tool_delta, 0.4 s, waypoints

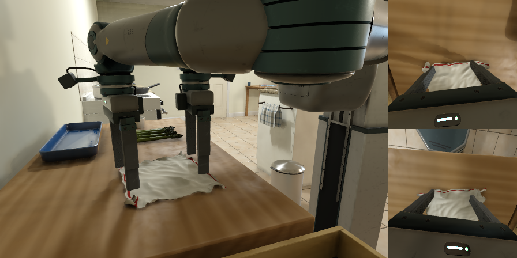R 4 204 525, 0 100 0, 22 0 -97, 113. L -149 205 455, 1 100 0, -47 0 88, 113. Base. Camera 235, 0 24 97, 100 2 0

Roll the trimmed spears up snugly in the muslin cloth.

R489473496500500535496 L498470496500500471496 B500500500
